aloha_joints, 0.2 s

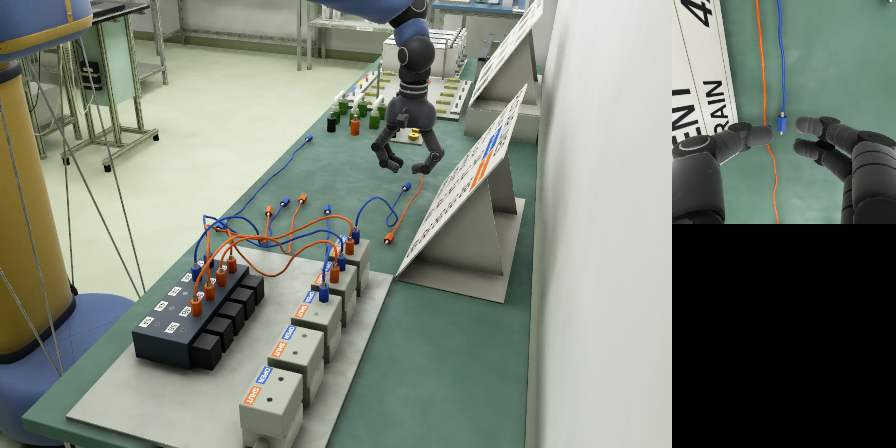R joints 86 -8 -129 29 -65 30 -34, 1015 32 52, 0 0 -100, -98 18 0, 24, tips 0 -24 159, 15 22 160, -15 22 160. Torso joints 845. Camera 1176 -1233 622, -22 84 -49, 97 26 2
[1.497, -0.148, -2.246, 0.500, -1.143, 0.526, -0.601, 0.16, 0.000, -0.024, 0.159, 0.015, 0.022, 0.160, -0.015, 0.022, 0.160, 0.845]

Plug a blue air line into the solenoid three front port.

[1.502, -0.134, -2.231, 0.527, -1.142, 0.507, -0.593, 0.16, 0.000, -0.024, 0.159, 0.015, 0.022, 0.160, -0.015, 0.022, 0.160, 0.845]
